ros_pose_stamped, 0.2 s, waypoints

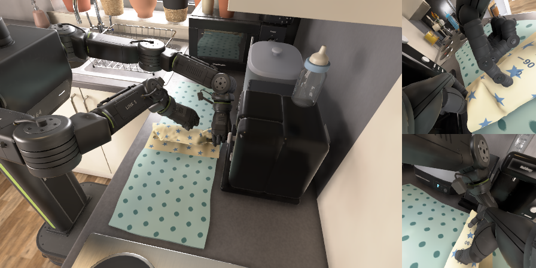R 549 96 71, -2 38 -93, 100 3 -1, 34, tips 12 7 104, 12 71 105, 5 37 62, -8 34 56, -18 33 50. L 656 70 21, 0 0 -100, -13 99 0, 0, tips 12 -33 106, 14 -43 105, 5 -38 52, -9 -36 47, -18 -35 43. Camera 709 -510 615, -13 71 -69, 98 21 3
right_pose: {position: {x: 0.5492, y: 0.0960, z: 0.0714}, orientation: {x: -0.682, y: -0.705, z: -0.130, w: 0.143}}
right_gripper: {position: 0.0342}
right_thumb: {thumb_x: 0.0118, thumb_y: 0.0070, thumb_z: 0.1042}
right_index: {index_x: 0.0125, index_y: 0.0707, index_z: 0.1054}
right_middle: {middle_x: 0.0052, middle_y: 0.0368, middle_z: 0.0623}
right_ring: {ring_x: -0.0083, ring_y: 0.0341, ring_z: 0.0557}
right_little: {little_x: -0.0180, little_y: 0.0330, little_z: 0.0503}
left_pose: {position: {x: 0.6562, y: 0.0698, z: 0.0213}, orientation: {x: -0.064, y: 0.998, z: 0.001, w: 0.002}}
left_gripper: {position: 0.0000}
left_thumb: {thumb_x: 0.0118, thumb_y: -0.0330, thumb_z: 0.1056}
left_index: {index_x: 0.0139, index_y: -0.0432, index_z: 0.1054}
left_middle: {middle_x: 0.0053, middle_y: -0.0375, middle_z: 0.0524}
left_ring: {ring_x: -0.0085, ring_y: -0.0357, ring_z: 0.0470}
left_little: {little_x: -0.0183, little_y: -0.0347, little_z: 0.0428}

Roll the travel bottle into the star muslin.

right_pose: {position: {x: 0.5496, y: 0.0796, z: 0.0739}, orientation: {x: -0.685, y: -0.702, z: -0.130, w: 0.144}}
right_gripper: {position: 0.0338}
right_thumb: {thumb_x: 0.0120, thumb_y: 0.0069, thumb_z: 0.1041}
right_index: {index_x: 0.0125, index_y: 0.0714, index_z: 0.1053}
right_middle: {middle_x: 0.0052, middle_y: 0.0370, middle_z: 0.0615}
right_ring: {ring_x: -0.0083, ring_y: 0.0341, ring_z: 0.0558}
right_little: {little_x: -0.0179, little_y: 0.0327, little_z: 0.0497}
left_pose: {position: {x: 0.6556, y: 0.0696, z: 0.0214}, orientation: {x: -0.065, y: 0.998, z: 0.002, w: 0.000}}
left_thumb: {thumb_x: 0.0148, thumb_y: -0.0562, thumb_z: 0.0957}
left_index: {index_x: 0.0178, index_y: -0.0250, index_z: 0.0966}
left_middle: {middle_x: 0.0053, middle_y: -0.0375, middle_z: 0.0523}
left_ring: {ring_x: -0.0080, ring_y: -0.0344, ring_z: 0.0482}
left_little: {little_x: -0.0177, little_y: -0.0339, little_z: 0.0435}
